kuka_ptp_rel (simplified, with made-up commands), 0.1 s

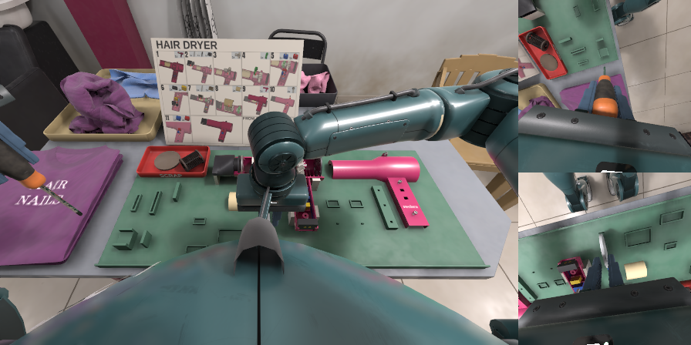R joints 85 20 -95 122 83 -87 102, 302 -20 105, 0 0 -100, 0 100 0, 13. L joints 109 83 -79 130 111 -110 110, 295 332 284, 1 0 -100, -86 50 -1, 29. Torso joints 404. Base. Head 0 52. Camera 105 0 505, 62 0 -78, 0 -100 0

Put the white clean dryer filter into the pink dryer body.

R: PTP_REL {A1 -0.53, A2 0.06, A3 -0.54, A4 -0.20, A5 -0.80, A6 0.38, A7 -0.14}
L: GRIP(0.0)
